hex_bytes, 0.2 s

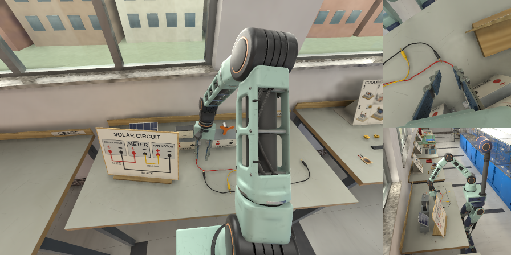R 53 647 444, -6 97 -25, -98 -1 19, 38. Base. Camera 729, 0 71 71, 100 0 0

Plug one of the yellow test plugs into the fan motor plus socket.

93762E82B81D78F738B9D800800800
